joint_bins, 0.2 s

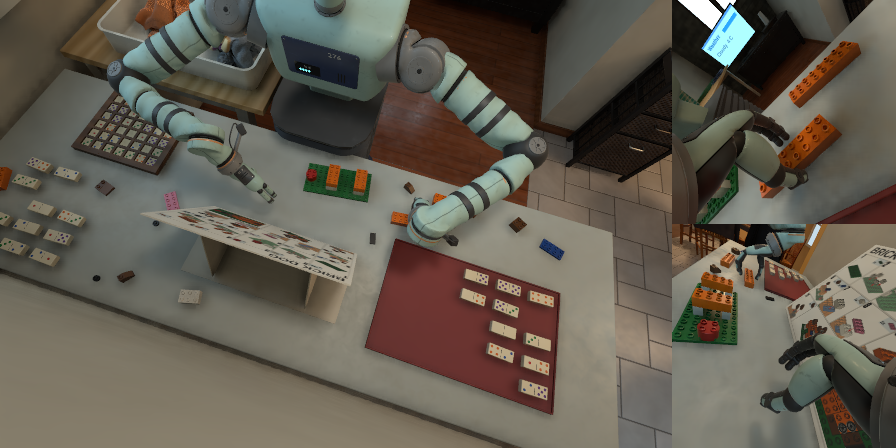R joints 58 59 -52 125 93 -64 35, 403 -66 798, -27 16 -95, 52 85 -1, 46, tips 12 10 104, 18 68 105, 4 69 105. L joints 40 79 -39 113 153 -134 -81, 341 351 764, 0 0 -100, 99 11 0, 46, tips 13 -10 105, 18 -68 105, 4 -68 105. Torso joints 148. Base. Camera 777 199 1597, -39 -6 -92, -30 95 6

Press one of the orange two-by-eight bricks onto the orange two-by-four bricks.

128 128 128 128 128 128 128 146 128 128 128 128 128 128 128 128 128 126 126 128 127 125 129 127 147 128 128 128 128 128 128 128 128 128 128 128 128 128
